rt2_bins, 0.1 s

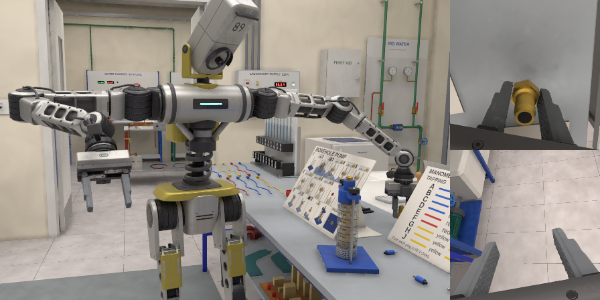R 454 -360 257, 72 1 -69, 1 -100 0, 65. L 253 684 55, 0 0 -100, 49 87 1, 31. Base. Camera 1283 -461 476, -91 40 -13, 40 92 1

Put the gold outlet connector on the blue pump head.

0 128 128 128 128 128 128 104 127 128 145 128 128 136 216 128 128 128
